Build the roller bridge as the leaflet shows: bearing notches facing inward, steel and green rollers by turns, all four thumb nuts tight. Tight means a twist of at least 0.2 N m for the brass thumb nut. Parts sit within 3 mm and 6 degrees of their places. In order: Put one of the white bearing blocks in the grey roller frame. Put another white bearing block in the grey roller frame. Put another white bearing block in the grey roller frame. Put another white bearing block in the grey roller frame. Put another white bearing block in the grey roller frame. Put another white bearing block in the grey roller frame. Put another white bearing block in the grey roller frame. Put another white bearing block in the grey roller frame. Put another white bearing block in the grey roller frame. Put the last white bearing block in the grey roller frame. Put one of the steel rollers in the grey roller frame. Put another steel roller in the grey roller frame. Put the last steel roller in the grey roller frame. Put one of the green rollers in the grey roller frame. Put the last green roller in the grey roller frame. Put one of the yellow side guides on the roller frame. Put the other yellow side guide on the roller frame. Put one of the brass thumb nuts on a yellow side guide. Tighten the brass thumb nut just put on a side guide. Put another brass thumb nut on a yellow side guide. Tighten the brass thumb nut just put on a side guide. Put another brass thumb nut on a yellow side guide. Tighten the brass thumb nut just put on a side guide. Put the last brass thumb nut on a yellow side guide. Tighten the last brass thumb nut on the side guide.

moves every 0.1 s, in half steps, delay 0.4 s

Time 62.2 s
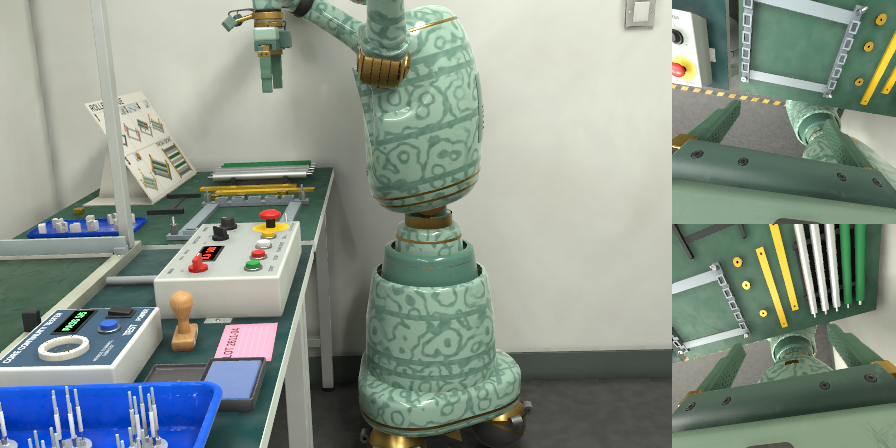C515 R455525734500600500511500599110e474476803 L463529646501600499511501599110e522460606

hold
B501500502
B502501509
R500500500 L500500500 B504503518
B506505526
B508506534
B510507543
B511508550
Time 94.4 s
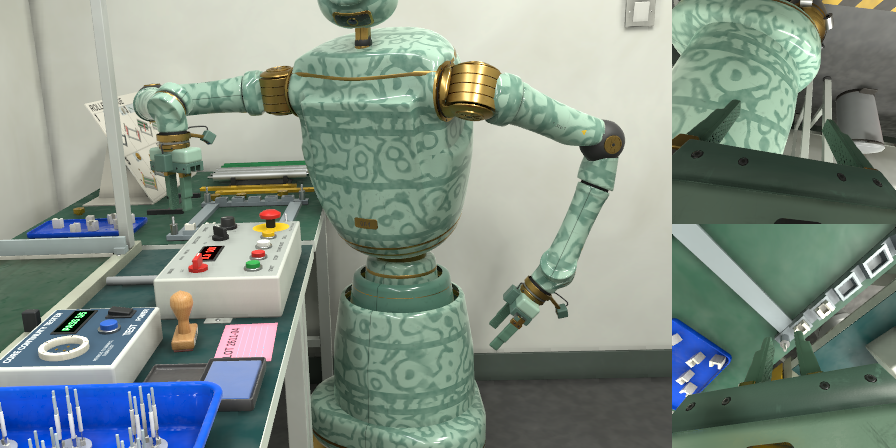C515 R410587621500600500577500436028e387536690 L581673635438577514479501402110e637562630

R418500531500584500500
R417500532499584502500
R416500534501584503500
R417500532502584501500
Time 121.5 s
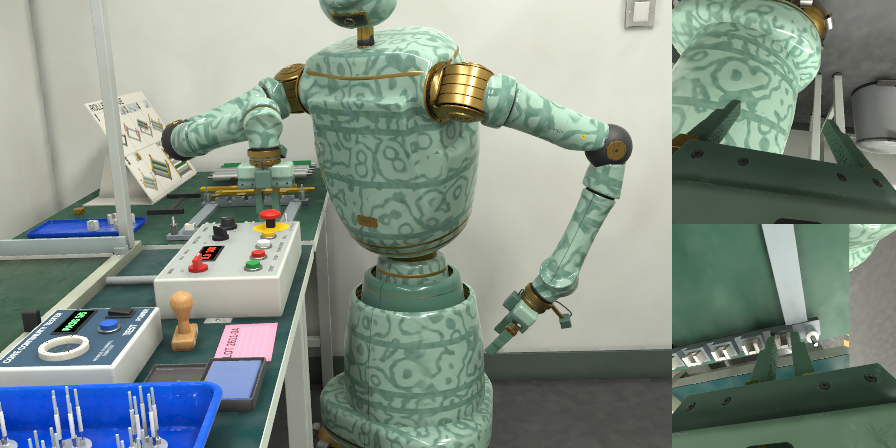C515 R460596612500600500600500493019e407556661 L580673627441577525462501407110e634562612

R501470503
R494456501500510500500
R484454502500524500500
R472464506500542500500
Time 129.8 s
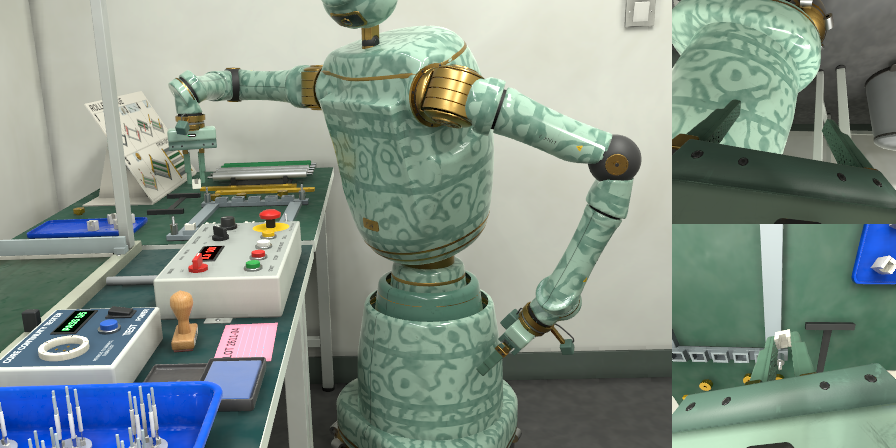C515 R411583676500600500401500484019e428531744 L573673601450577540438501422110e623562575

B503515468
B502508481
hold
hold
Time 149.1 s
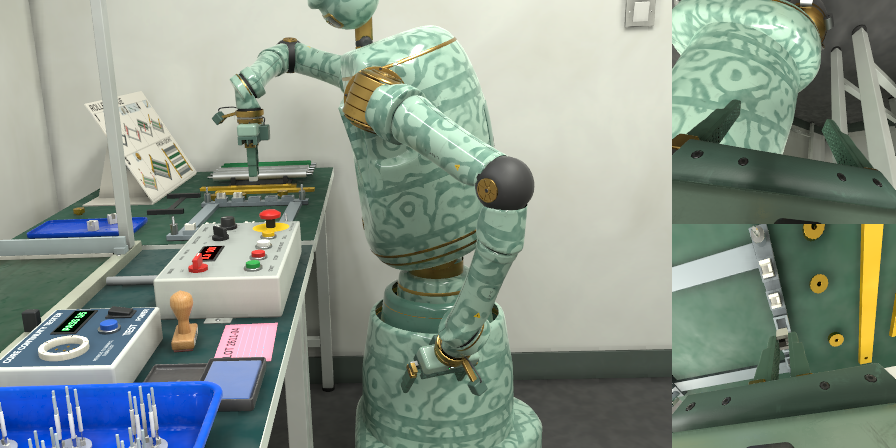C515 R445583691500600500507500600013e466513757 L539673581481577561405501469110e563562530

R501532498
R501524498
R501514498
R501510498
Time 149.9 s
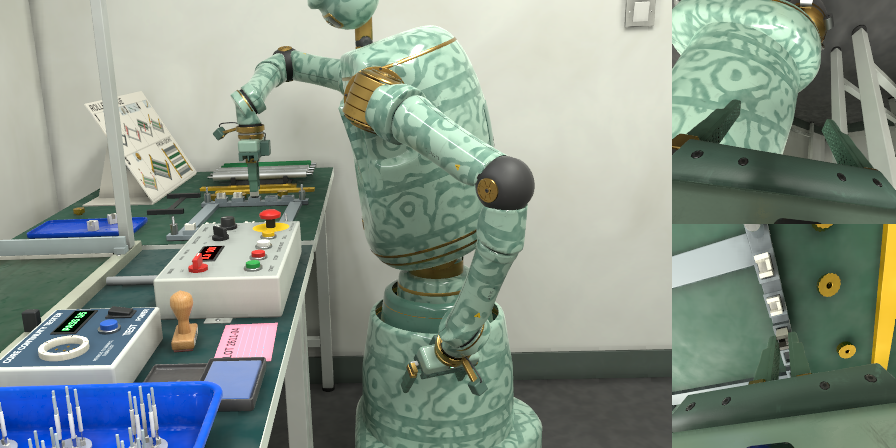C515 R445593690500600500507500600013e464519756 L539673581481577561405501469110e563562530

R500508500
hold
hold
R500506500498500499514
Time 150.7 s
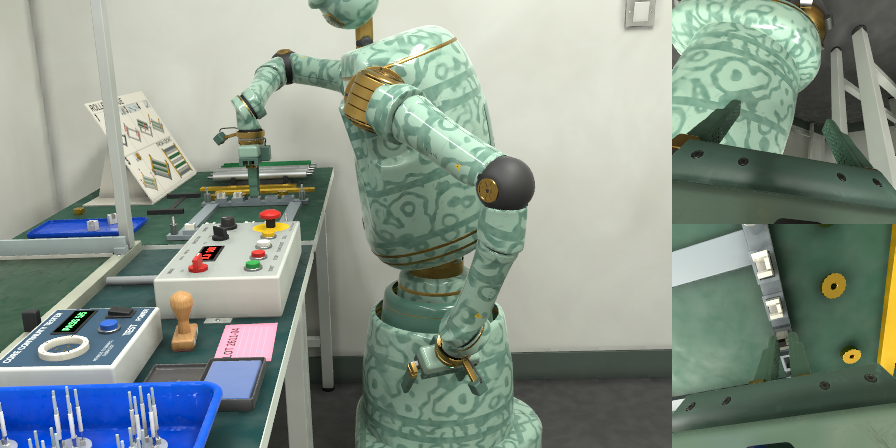C515 R444596690500600500507500600013e463521756 L539673581481577561405501469110e563562530

hold
R503490499
R502474501
R496460507499494502507
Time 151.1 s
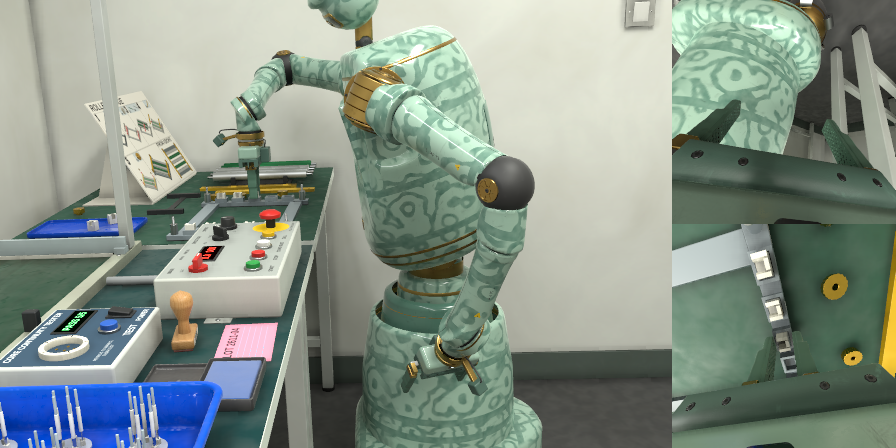C515 R444597690500600500507500600023e463521756 L539673581481577561405501469110e563562530

R486454515500486500500
R472462532500472500500
R458480551500454500500
R445494564502442501500
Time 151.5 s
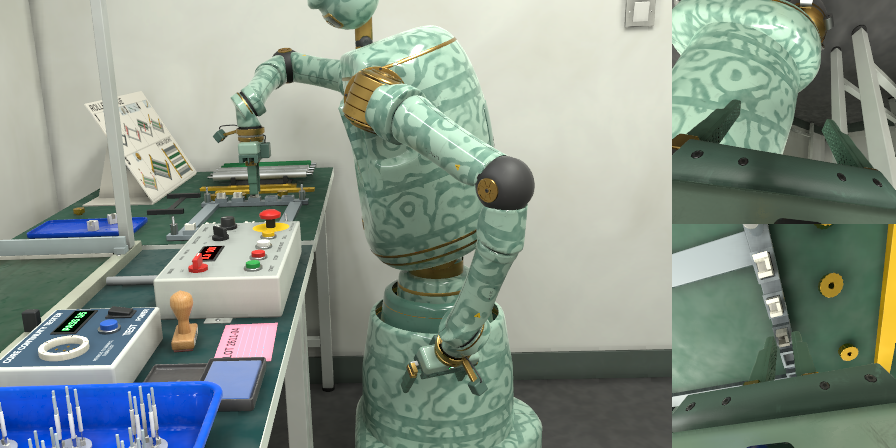C515 R444593691500600500507500600023e464520757 L539673581481577561405501469110e563562530

R435500575502434501500
R435500575500432500500
R443500570500438500500
R454500556502452501500
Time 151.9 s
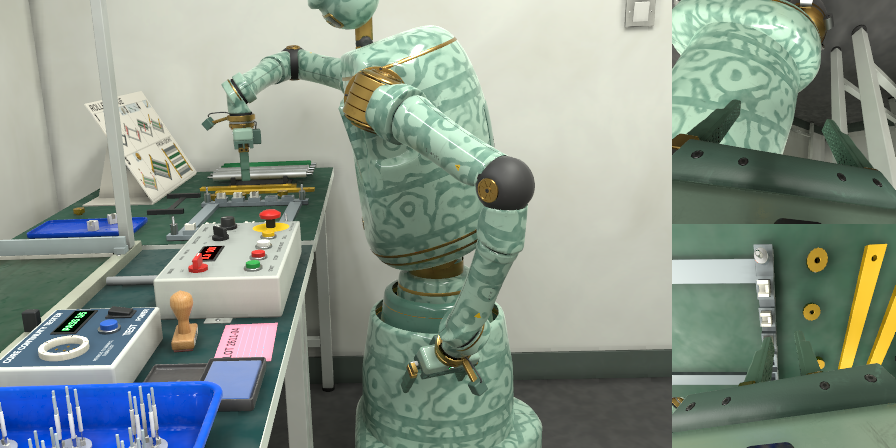C515 R437587699500600499479501598028e469518761 L539673581481577561405501469110e563562530

R469500537502468501500
R483500520502482501500
hold
hold
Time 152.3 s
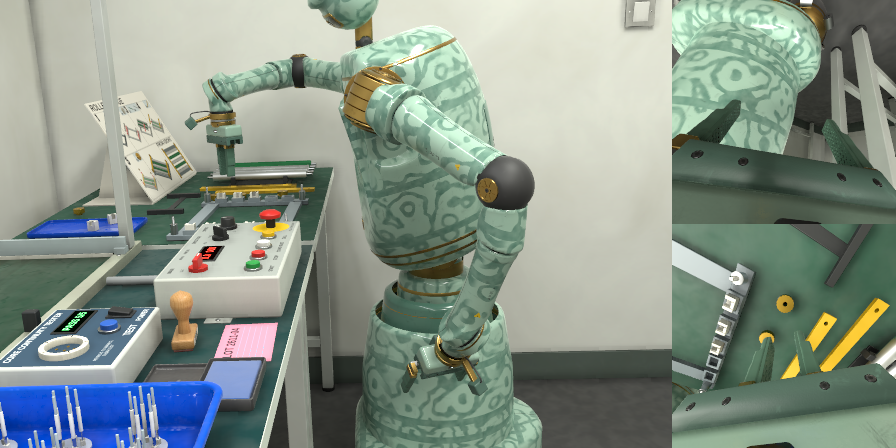C515 R423587715501600499437501577028e473524766 L539673581481577561405501469110e563562530

hold
hold
hold
B500500507
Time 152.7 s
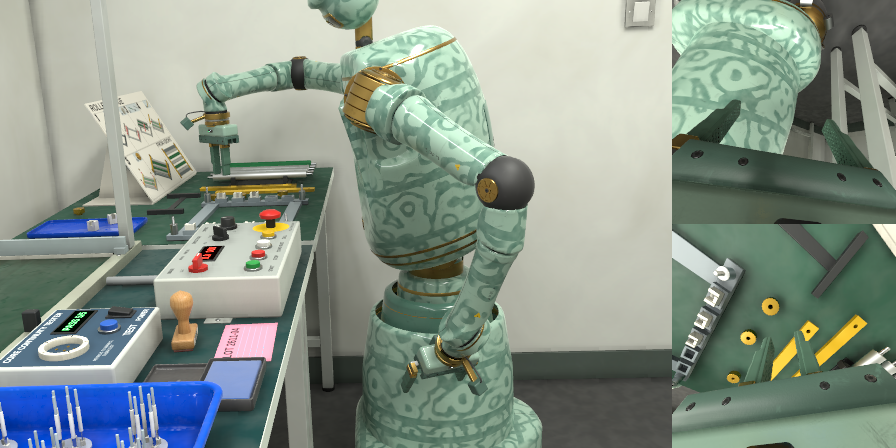C515 R419587719501600500428501569028e473526766 L539673581481577561405501469110e563562530

B500500520
B500500534
B500500547
B500499557
B500499565
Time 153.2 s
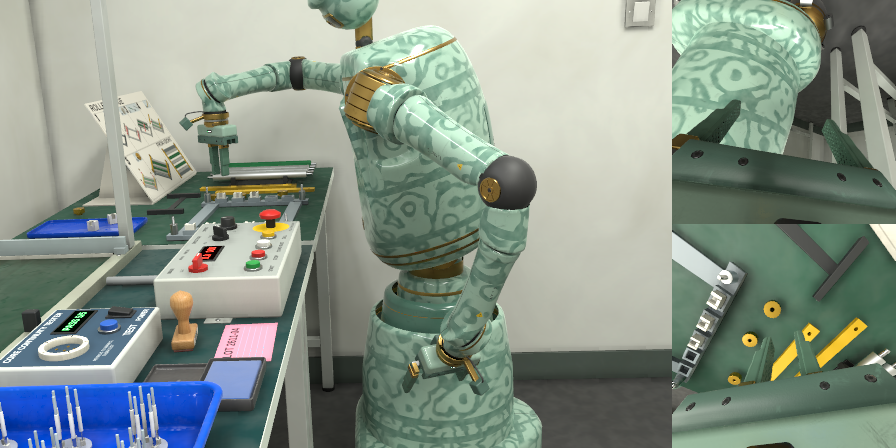C515 R418587717500600500427501568028e472526766 L540673581480577560405501467110e564562530

B500500570
B500500571
B500500570
B500499565
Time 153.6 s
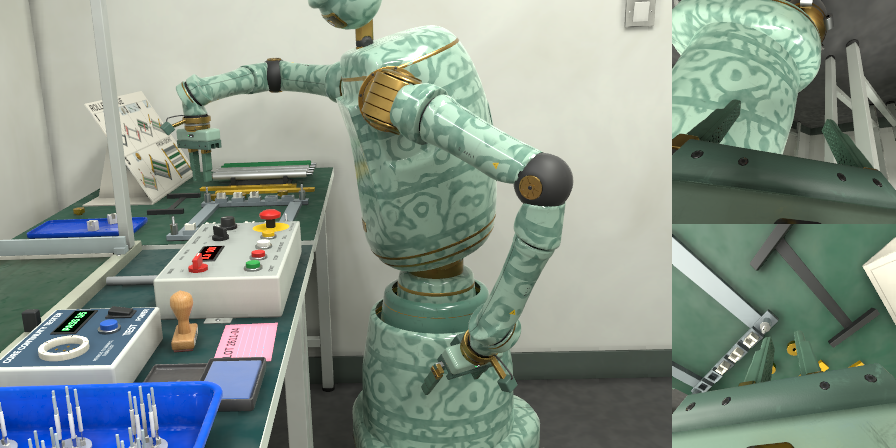C515 R409587696500600500417501556028e456526754 L550673581471577557412501453110e579562534

B500499558
B500500547
B500500535
B500500521
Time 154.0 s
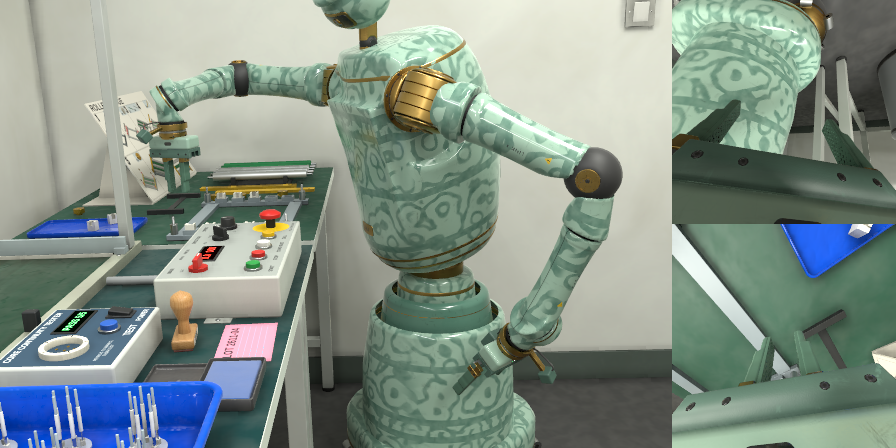C515 R401587664501600500407501537028e434526731 L563673582459577549424501435110e602562542

hold
hold
R487500506500490500500 B500500500
R468498513500476500500
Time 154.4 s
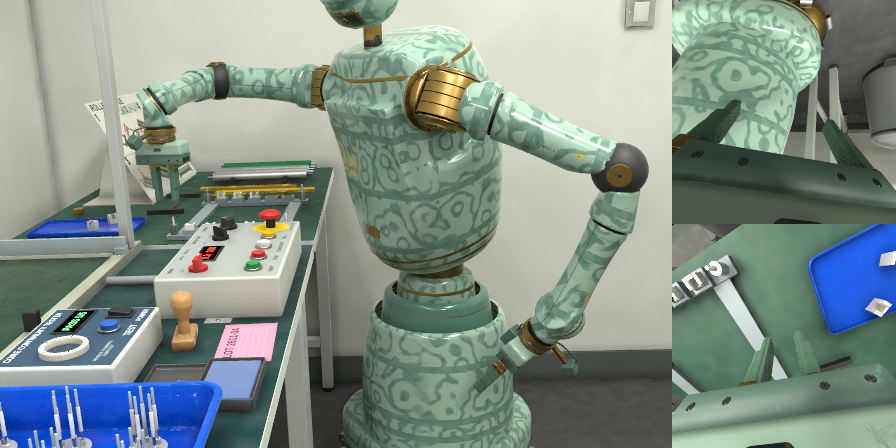C515 R399587644500600500403500525028e423526713 L571673584453577543433501426110e617562551

R439498520500458500500
R415498529500440500500
R399498535499428502500
R394498539499424502500
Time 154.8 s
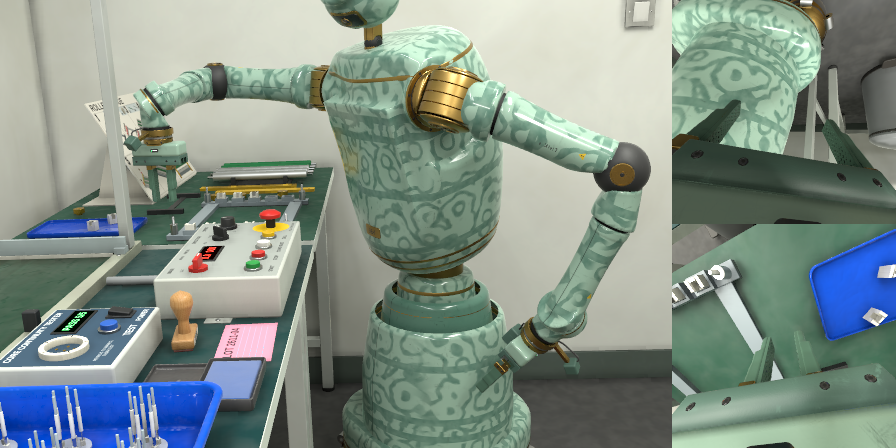C515 R397587644501600500402501519028e422526711 L572673584453577543433501425110e618562552

R409500534501434503500
R429502526501448503500
R457514515501468503500
R481524507501486503500
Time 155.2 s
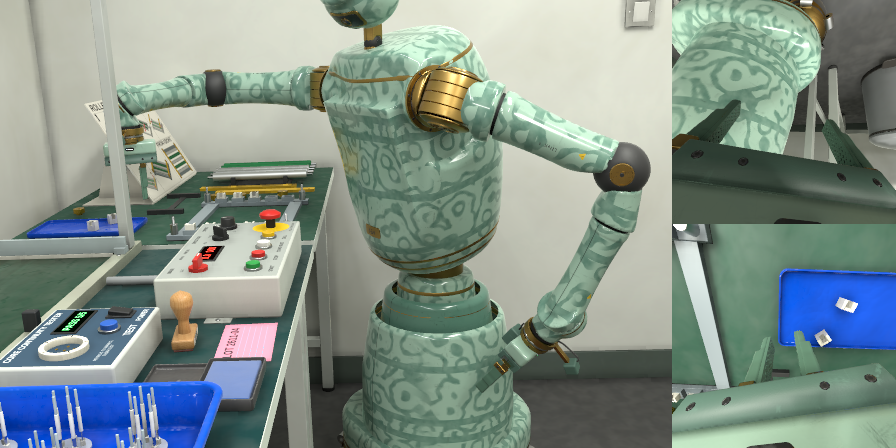C515 R377586650501600500404501472028e421530709 L571673584453577543433501426110e618562552

R493518503
hold
hold
hold
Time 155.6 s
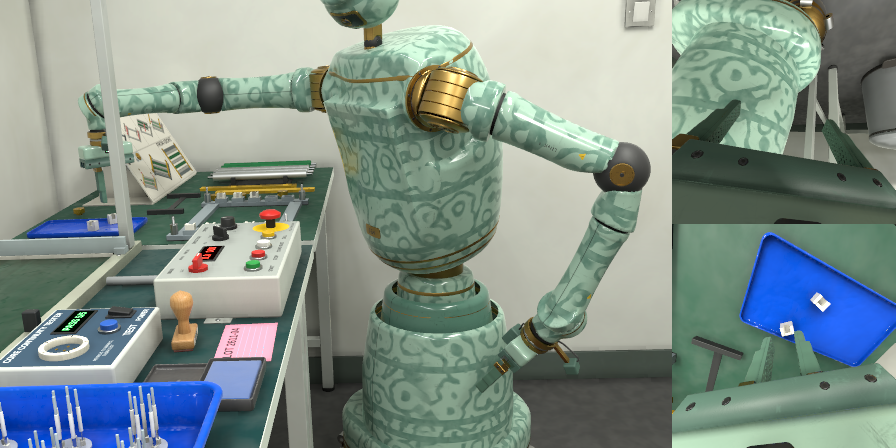C515 R364589655501600500418501442028e419534703 L571673584453577543433501426110e618562552

hold
hold
R501498498
hold
hold
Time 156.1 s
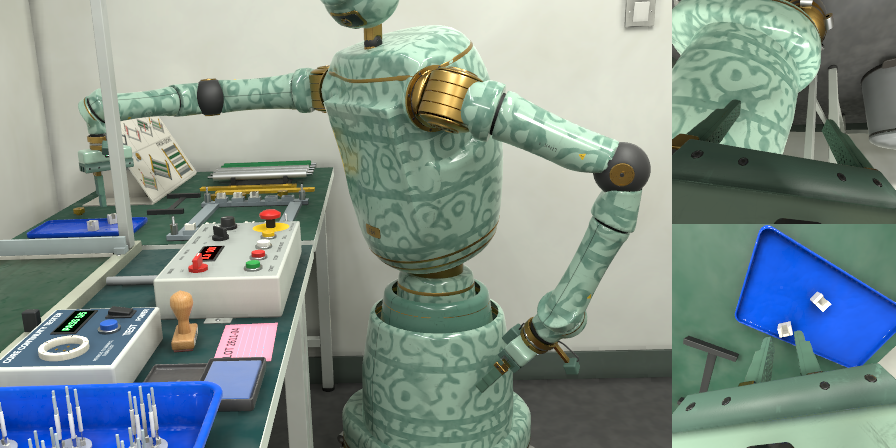C515 R364590655500600500419500442028e419535703 L571673584453577543433501426110e618562552

hold
R500508500500498500500
R498518499
R499526497
R501530498
R500524500
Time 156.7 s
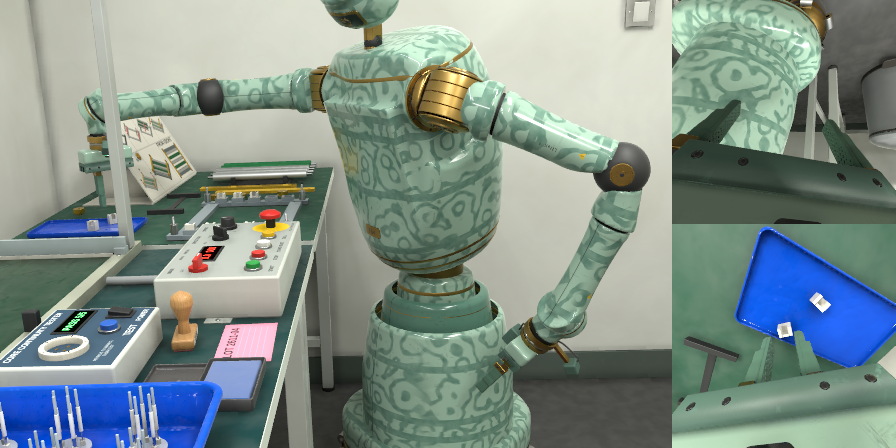C515 R364590655500600500419500442028e419535703 L571673584453577543433501426110e618562552

R500516500
R500508500
hold
hold
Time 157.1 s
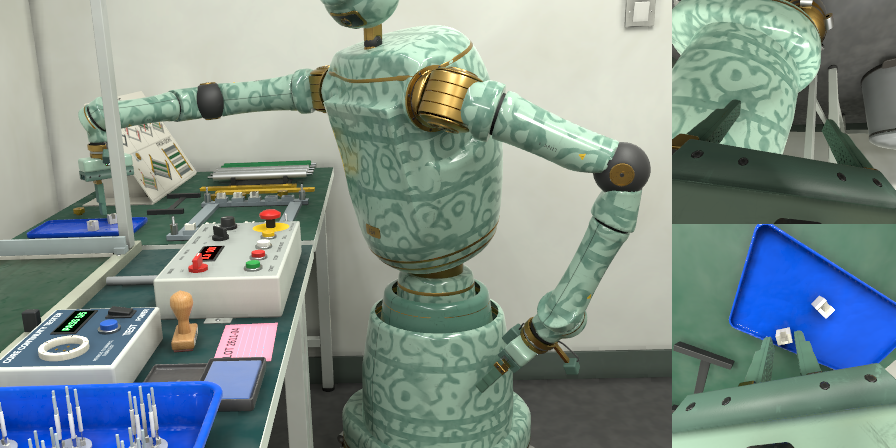C515 R364596654500600500419500441028e419538702 L571673584453577543433501426110e618562552

R502498501500500500482
hold
R500500500
hold
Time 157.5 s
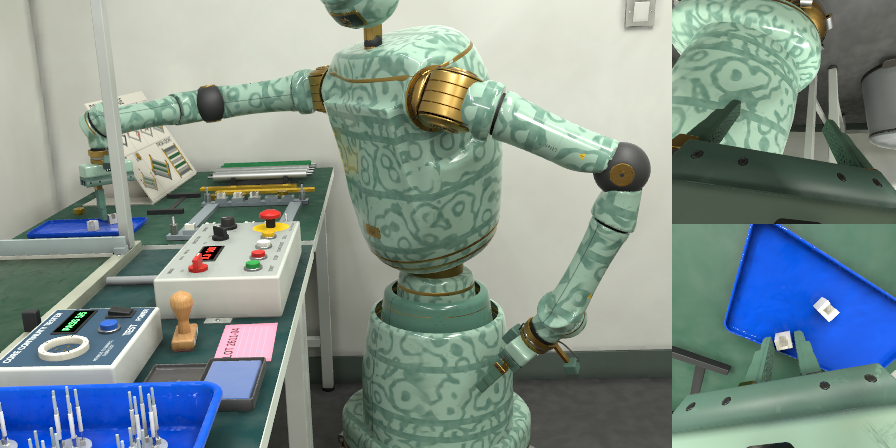C515 R364598654500600500419500441028e419539702 L571673584453577543433501426110e618562552

hold
hold
R500486500
R502470501
R506450499
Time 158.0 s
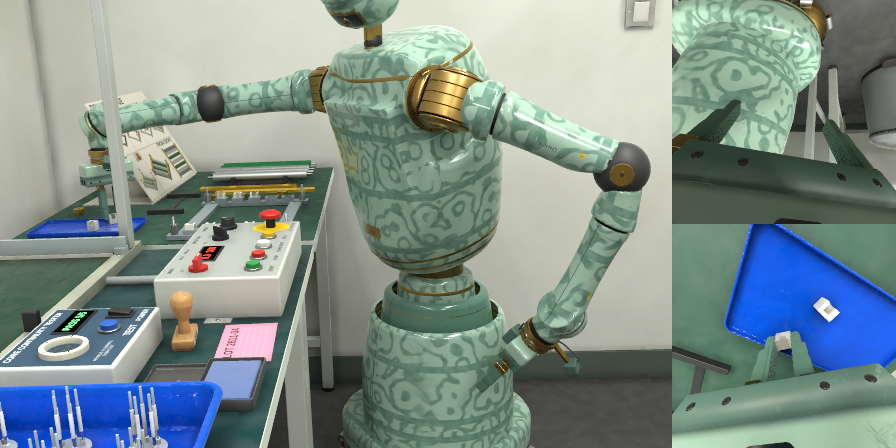C515 R364598654500600500419500441019e419539702 L572673584453577543433501426110e618562552

R513436494
R534444484e503466514
R558464473e506472520
R583484460
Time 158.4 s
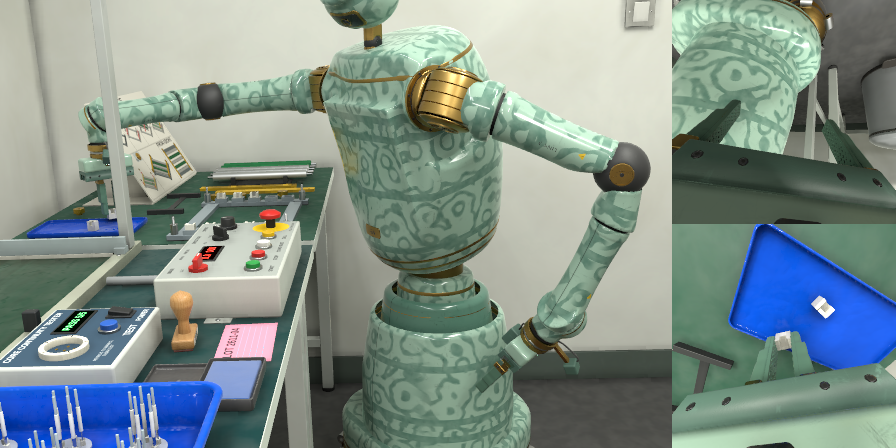C515 R364594654500600500419500441019e419537702 L571673584453577543433501426110e618562552

R601496453
R609500449
R610500447
R612502448
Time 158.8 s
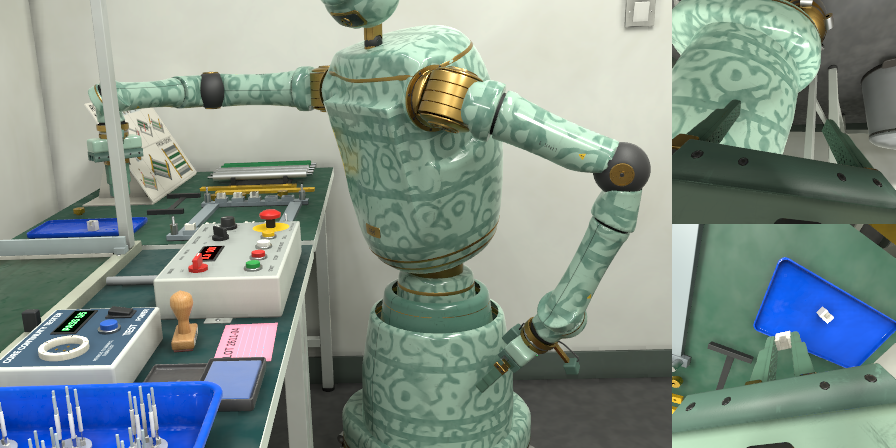C515 R373583650499600500419499441019e420531705 L572673584453577543433501426110e618562552

R613502446
R611502445
R611502445
R613502446
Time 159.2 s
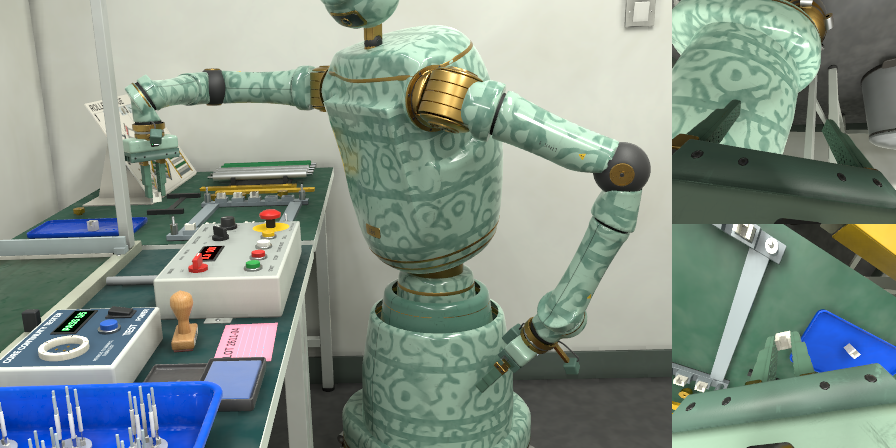C515 R397583639499600500419500441019e420529708 L571673584453577543433501426110e618562552

R610498447498500499500
R603498450
R594500453
R569500466
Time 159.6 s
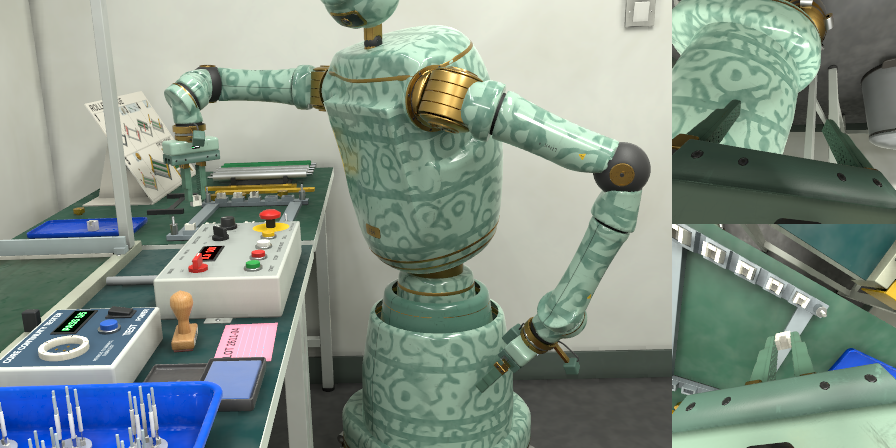C515 R421584627499600501419500441019e419527701 L571673584453577543433501426110e618562552

R543498480
R520498491
R507500497
hold
